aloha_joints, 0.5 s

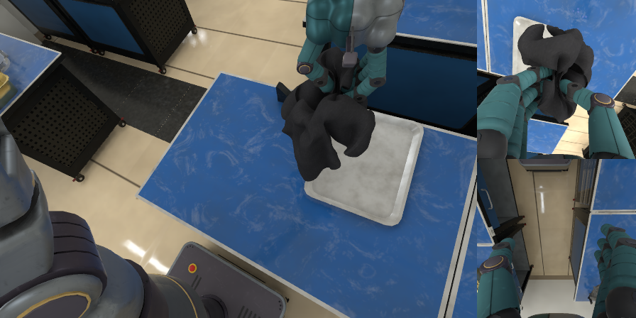R joints -38 51 -18 80 -5 59 -62, 713 116 348, 0 0 -100, 0 100 0, 202, tips 0 -119 232, 37 116 235, 0 116 235, -37 116 235. L joints 68 6 2 103 -11 53 -43, 245 775 386, -1 -1 -100, -95 -30 1, 13, tips 0 20 229, 37 -18 232, 0 -22 233, -37 -24 234. Torso joints 236. Camera 338 351 867, -39 30 -87, 85 48 -22
[1.187, 0.108, 0.039, 1.800, -0.186, 0.927, -0.758, 0.07, 0.000, 0.020, 0.229, 0.037, -0.018, 0.232, 0.000, -0.022, 0.233, -0.037, -0.024, 0.234, -0.657, 0.890, -0.316, 1.404, -0.085, 1.023, -1.086, 1.00, 0.000, -0.119, 0.232, 0.037, 0.116, 0.235, 0.000, 0.116, 0.235, -0.037, 0.116, 0.235, 0.236]

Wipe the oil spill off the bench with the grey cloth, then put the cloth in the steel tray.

[1.125, 0.204, 0.067, 1.687, -0.228, 0.950, -0.776, 0.00, 0.000, 0.005, 0.223, 0.037, -0.013, 0.230, 0.000, -0.013, 0.231, -0.037, -0.013, 0.230, -0.656, 0.890, -0.315, 1.403, -0.084, 1.025, -1.086, 1.00, 0.000, -0.119, 0.232, 0.037, 0.116, 0.235, 0.000, 0.116, 0.235, -0.037, 0.116, 0.235, 0.236]
